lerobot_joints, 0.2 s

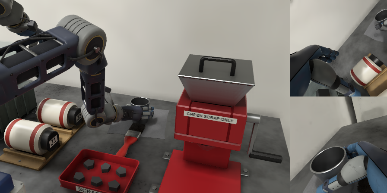R joints 20 74 17 94 28 -70 57, 846 -299 64, 94 0 -34, 0 -100 0, 81, tips 13 -10 103, 18 89 104, 3 90 105, -11 90 102. L joints -29 12 -3 121 -50 20 70, 637 -40 311, 0 0 -100, -100 0 0, 81, tips 13 10 103, 18 -89 104, 3 -89 105, -11 -90 102. Torso joints 665. Camera -31 -596 580, 85 27 -45, 30 -95 1
{"right_j1.pos": 20.1, "right_j2.pos": 74.2, "right_j3.pos": 17.0, "right_j4.pos": 93.7, "right_j5.pos": 28.1, "right_j6.pos": -69.9, "right_j7.pos": 56.6, "right_grip.pos": 100, "right_thumb_x.pos": 12.5, "right_thumb_y.pos": -10.4, "right_thumb_z.pos": 103.3, "right_index_x.pos": 17.7, "right_index_y.pos": 89.0, "right_index_z.pos": 104.3, "right_middle_x.pos": 3.3, "right_middle_y.pos": 89.6, "right_middle_z.pos": 105.3, "right_ring_x.pos": -10.5, "right_ring_y.pos": 89.9, "right_ring_z.pos": 102.2, "left_j1.pos": -28.7, "left_j2.pos": 11.6, "left_j3.pos": -2.7, "left_j4.pos": 121.5, "left_j5.pos": -49.9, "left_j6.pos": 19.6, "left_j7.pos": 69.8, "left_grip.pos": 100, "left_thumb_x.pos": 12.6, "left_thumb_y.pos": 10.3, "left_thumb_z.pos": 103.3, "left_index_x.pos": 17.8, "left_index_y.pos": -89.0, "left_index_z.pos": 104.3, "left_middle_x.pos": 3.4, "left_middle_y.pos": -89.5, "left_middle_z.pos": 105.3, "left_ring_x.pos": -10.6, "left_ring_y.pos": -90.1, "left_ring_z.pos": 102.1, "t1.pos": 665.3}

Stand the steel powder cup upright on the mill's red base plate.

{"right_j1.pos": 19.5, "right_j2.pos": 75.0, "right_j3.pos": 17.0, "right_j4.pos": 91.5, "right_j5.pos": 29.0, "right_j6.pos": -69.2, "right_j7.pos": 55.5, "right_grip.pos": 100, "right_thumb_x.pos": 12.5, "right_thumb_y.pos": -10.3, "right_thumb_z.pos": 103.3, "right_index_x.pos": 17.8, "right_index_y.pos": 89.0, "right_index_z.pos": 104.3, "right_middle_x.pos": 3.3, "right_middle_y.pos": 89.6, "right_middle_z.pos": 105.3, "right_ring_x.pos": -10.6, "right_ring_y.pos": 89.9, "right_ring_z.pos": 102.2, "left_j1.pos": -28.7, "left_j2.pos": 11.6, "left_j3.pos": -2.7, "left_j4.pos": 121.5, "left_j5.pos": -49.9, "left_j6.pos": 19.6, "left_j7.pos": 69.8, "left_grip.pos": 100, "left_thumb_x.pos": 12.6, "left_thumb_y.pos": 10.3, "left_thumb_z.pos": 103.3, "left_index_x.pos": 17.8, "left_index_y.pos": -89.0, "left_index_z.pos": 104.3, "left_middle_x.pos": 3.4, "left_middle_y.pos": -89.5, "left_middle_z.pos": 105.3, "left_ring_x.pos": -10.6, "left_ring_y.pos": -90.1, "left_ring_z.pos": 102.1, "t1.pos": 665.3}
